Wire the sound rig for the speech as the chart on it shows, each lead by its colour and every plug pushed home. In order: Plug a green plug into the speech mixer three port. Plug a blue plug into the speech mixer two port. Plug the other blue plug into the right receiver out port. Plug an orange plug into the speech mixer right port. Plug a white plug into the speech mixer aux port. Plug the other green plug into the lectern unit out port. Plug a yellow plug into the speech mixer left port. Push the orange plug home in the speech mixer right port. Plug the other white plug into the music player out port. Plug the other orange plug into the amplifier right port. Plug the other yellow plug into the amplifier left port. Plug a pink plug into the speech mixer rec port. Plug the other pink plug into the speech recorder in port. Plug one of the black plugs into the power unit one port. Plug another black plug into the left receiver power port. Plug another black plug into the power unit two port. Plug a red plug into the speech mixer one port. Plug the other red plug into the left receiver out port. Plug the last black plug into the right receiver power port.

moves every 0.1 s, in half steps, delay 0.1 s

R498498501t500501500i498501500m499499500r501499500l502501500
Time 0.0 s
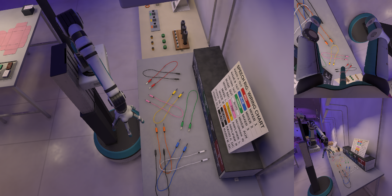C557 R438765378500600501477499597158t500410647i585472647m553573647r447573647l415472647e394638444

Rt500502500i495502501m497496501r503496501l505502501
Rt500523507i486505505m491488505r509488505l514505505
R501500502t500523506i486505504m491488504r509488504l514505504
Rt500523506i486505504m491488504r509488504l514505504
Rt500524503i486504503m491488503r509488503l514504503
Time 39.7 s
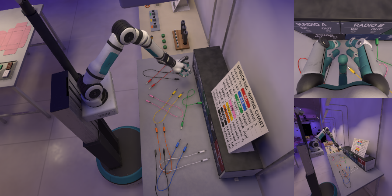C557 R535799494566575505445554436027t500475647i524492647m511515647r512483593l483495647e448667458

hold
hold
hold
hold
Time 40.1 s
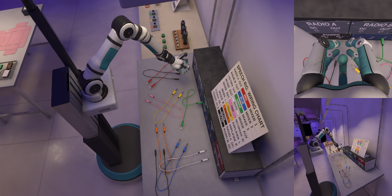C557 R535799497566575506445554436027t500475647i524492647m511515647r512483593l483495647e448667460

hold
hold
hold
hold
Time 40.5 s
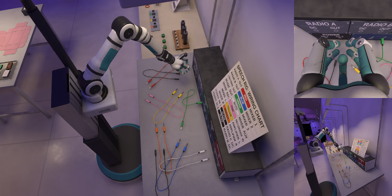C557 R535799498566575505445554436027t500475647i524492647m511515647r512483593l483495647e448667461

R496498486500502500500
R494498476501504502500
R493498457499508503500
R490498439500516504500
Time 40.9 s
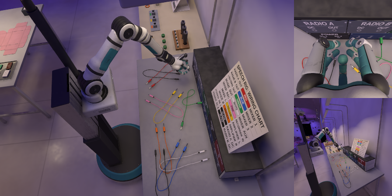C557 R534799494566575504443553438027t500475647i524492647m511515647r512483593l483495647e448666459

R488500418506530504500
R487502401510542504500
R487502401513552505500
R487502408516558502500
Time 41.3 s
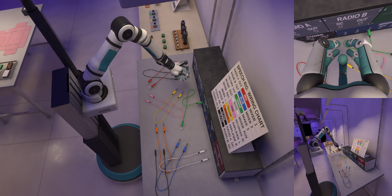C557 R532799478563577494430554453027t500475647i524492647m511515647r512483593l483495647e448663454

R487502417517562499500
R486502426517564499500
R486500430516564498500
R487500434518564497500
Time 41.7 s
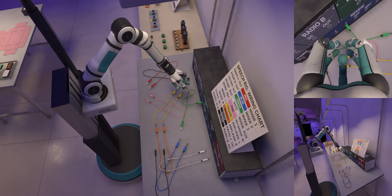C557 R529800457554580475418557503027t500475647i524492647m511515647r512483593l483495647e450662449

R489500433518566497500
R492500434516564496500
R491500437515564494500
R492500438515564494500
